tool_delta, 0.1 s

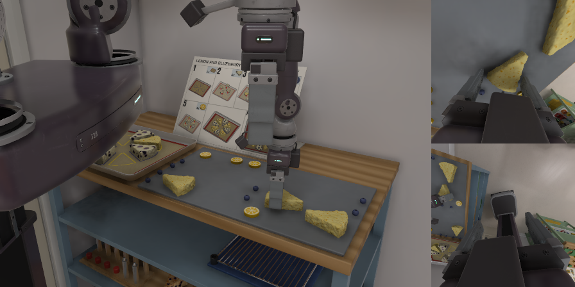R 57 156 467, 0 100 0, -11 0 -99, 94. L 143 449 795, -1 100 0, -22 0 -98, 84. Base. Camera 480, 0 37 93, 100 1 0

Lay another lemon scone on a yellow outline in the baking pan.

R500500500500500500500 L500500503500500500500 B500500500
